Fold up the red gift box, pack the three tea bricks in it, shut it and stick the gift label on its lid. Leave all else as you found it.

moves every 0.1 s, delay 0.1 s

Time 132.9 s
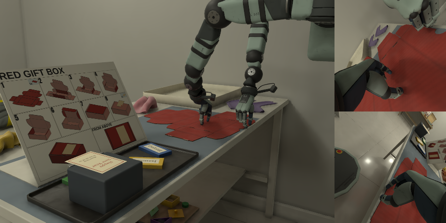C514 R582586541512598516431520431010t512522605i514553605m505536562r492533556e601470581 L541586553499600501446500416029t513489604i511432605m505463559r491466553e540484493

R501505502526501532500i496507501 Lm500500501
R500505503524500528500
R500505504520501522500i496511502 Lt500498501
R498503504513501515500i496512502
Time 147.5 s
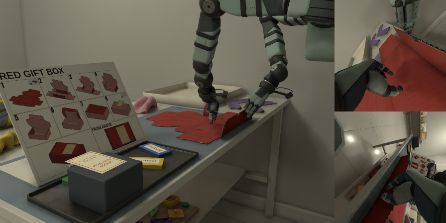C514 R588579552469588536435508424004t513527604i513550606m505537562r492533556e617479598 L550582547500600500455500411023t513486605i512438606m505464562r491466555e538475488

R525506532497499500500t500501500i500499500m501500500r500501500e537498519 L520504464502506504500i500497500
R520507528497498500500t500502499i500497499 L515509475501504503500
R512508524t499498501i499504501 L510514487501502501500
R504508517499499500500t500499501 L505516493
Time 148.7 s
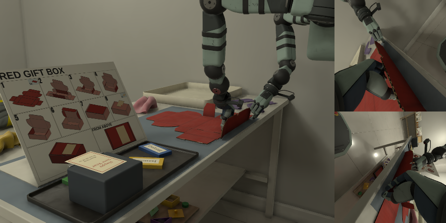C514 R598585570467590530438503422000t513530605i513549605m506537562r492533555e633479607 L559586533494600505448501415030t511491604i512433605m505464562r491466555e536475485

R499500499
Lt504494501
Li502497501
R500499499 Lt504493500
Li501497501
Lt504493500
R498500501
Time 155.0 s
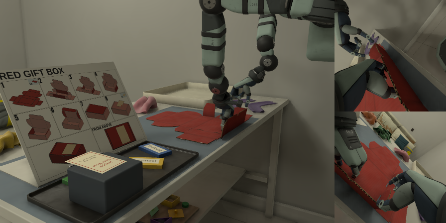C514 R577567560493599490414499552033t512508604i513570605m506537562r491534555e612467592 L559586533494600505447501415029t512489604i513432605m505464562r491466555e536475485

R516494548500492487500t500509500i500491500
R518500554501491485500t500511500i500490500e548488523
R520507553502492485500t500503500i500496500 Lt507488499
R520517547504495488500t501515497i502485496m500500498r500500499
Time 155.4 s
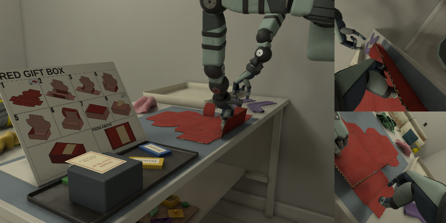C514 R585566581512599492411515542019t512517604i513561605m506537562r491534555e630459602 L559586533493600504447500415029t513490605i513433605m505464562r491466555e536475485

R519526540507497491500t500499500i500498500m499500500r500500501
R518532531507499493500t500501501i500499501m500500501
R515532523506500495500t500503500i500497500m500500501r500500501
R508527512t502521494i503480493m500500498r500500498
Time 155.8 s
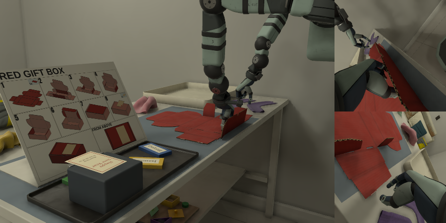C514 R594577597525597500412523541013t513520604i513557605m505537562r491534556e635463605 L559586533493600504447500415029t513489605i513432605m505464562r491466555e536475485

R500521501502500499500t500501500i499501500m500500501r500500499 Li500503500
R495514494t499494502m500500501
R493508491t499489503r500500501
R493505490
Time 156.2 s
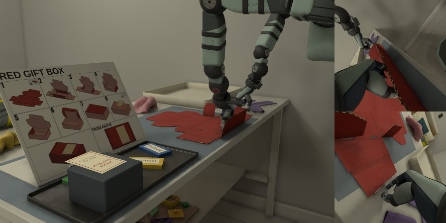C514 R594585597527596503412523541008t513525604i513554605m505537562r491534555e631470605 L559586533493600504447500415029t512489605i513432605m505464562r491466555e536475485

R495503492
R497501495 Lt507487498
hold
Ri500502501
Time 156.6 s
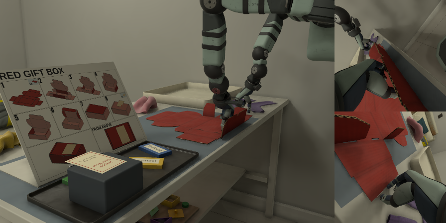C514 R593585596526596504412523542011t513522605i512555605m505537563r491534555e628471604 L559586533493600504447500415030t512490604i512433605m505464562r491466555e536475485

R498501496499499500500
Ri500503501
Lt508485499
R498502496497499501500 Li501503501
R499502498488500507500
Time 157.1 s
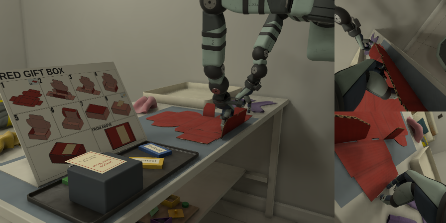C514 R593585596526596504412522542012t513522605i512555605m505537563r491534555e628471604 L559586533494600505447501415030t512490604i512433605m505464562r491466555e536475485

R500503499478500513500i500504501e550511520
R501504500470499519500
R501504500467499522500i500506501
R501504499469499521500 Lt508484499
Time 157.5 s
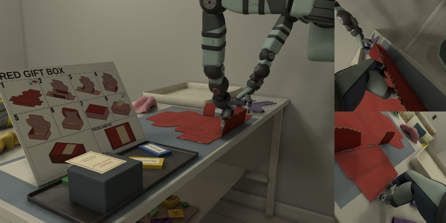C514 R593586596514598484410519538011t513522605i513554605m505537563r491534555e645475610 L559586533494600505447501415029t513490604i513433605m505464562r491466555e536475485

R500504497474498517500i500508501
R500501495484498510500 Li501501500
R498498493493499504500i500509502 Lt507483499
R496493492i501508501
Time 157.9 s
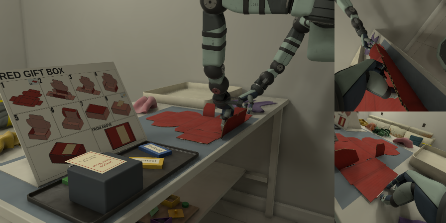C514 R594586597488583446406508532011t513522605i513555605m505537563r491534555e658486612 L559586533494600505447501415029t513490605i513433605m505464562r491466555e536475485

R495489491i501508501 Li500501500
R495490491
Ri501508502
Lt507484498
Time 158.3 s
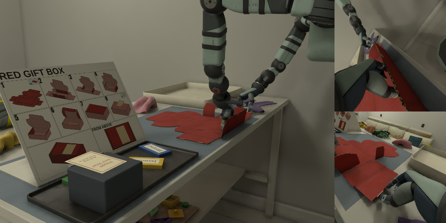C514 R594583597487583445406507533012t513522605i512556605m505537563r491534555e659484612 L559586533493600504447500415029t513489605i513433605m505464562r491466555e536475485

Ri501508502
R495499492
R493493490
R491487487 Li501502501
